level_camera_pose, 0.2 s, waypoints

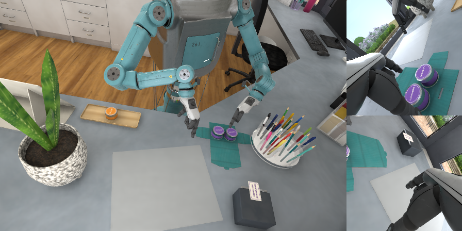R 137 648 540, -15 99 -1, 48 6 -88, 72, tips 15 -12 123, 15 105 124, 6 44 74. L 389 688 622, -15 97 -19, 62 24 74, 72, tips 16 12 123, 15 -105 124, 6 -44 75. Base. Camera 773, 9 74 67, 99 -12 0
R534662385485599499548506412072t500500500i500500500m500500500 L597672406485597481562524574072t500500500i500500500m500500500 B500500500

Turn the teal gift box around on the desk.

R542666394485599501535506406044t500521494i500483499 L598673406479596479566529569056t499489502i500511502m500501501
